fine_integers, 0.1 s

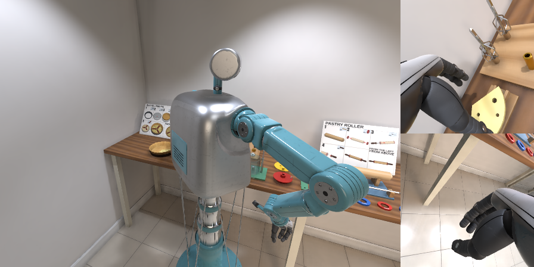R 129 -348 859, -18 0 -98, 98 0 -18, 24, tips 15 27 125, 21 67 126, 4 67 125. L 509 509 964, -4 -1 -100, -98 -20 4, 92, tips 15 7 124, 21 -101 126, 4 -100 125. Base. Camera -428 -735 1585, 42 82 -38, 89 -46 -1
12922,-34821,85908,-21315,-21283,1903,2411,1544,2748,12450,2058,6668,12577,415,6651,12515,50856,50869,96371,24056,-19717,-341,9225,1508,675,12431,2143,-10078,12554,393,-10023,12534,0,0,0

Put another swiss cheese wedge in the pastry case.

12933,-34834,85896,-21314,-21282,1908,2427,1532,2761,12449,2061,6663,12579,413,6633,12508,50989,52334,94770,23753,-20533,59,9181,1515,615,12435,2139,-10076,12555,396,-10039,12533,-24,8,0
